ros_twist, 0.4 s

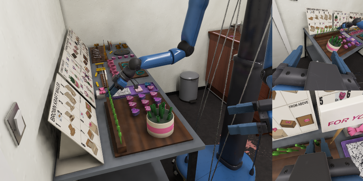R 623 -319 97, 67 -23 -71, -33 -94 0, 22. L 461 333 256, 60 -72 -35, -77 -64 0, 94. Base. Camera 957 647 660, -41 -78 -48, -87 49 -6

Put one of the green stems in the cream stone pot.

right_twist: {linear: {x: 0.000, y: 0.000, z: 0.001}, angular: {x: 0.00, y: 0.00, z: 0.00}}
right_gripper: {position: 0.012}
left_twist: {linear: {x: 0.000, y: 0.000, z: 0.000}, angular: {x: 0.00, y: 0.00, z: 0.00}}
left_gripper: {position: 0.094}
cmd_vel: {linear: {x: 0.000, y: 0.000}, angular: {z: 0.000}}
